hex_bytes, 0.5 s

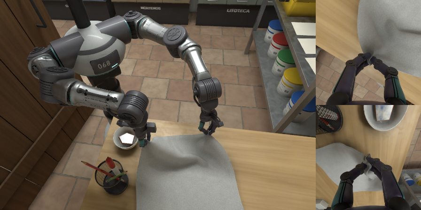R -67 540 273, 7 100 -1, 17 0 99, 0, tips 0 -6 96, 8 2 97, -8 3 97. L 140 593 329, 12 96 -25, -94 3 -33, 0, tips 0 8 96, 8 0 97, -8 -1 97. Camera 660, -4 80 60, 100 6 0

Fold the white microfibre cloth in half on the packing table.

800800800800800800FFF8008008008008008008008008008CD773600786904919FFF800800800800800800800800800
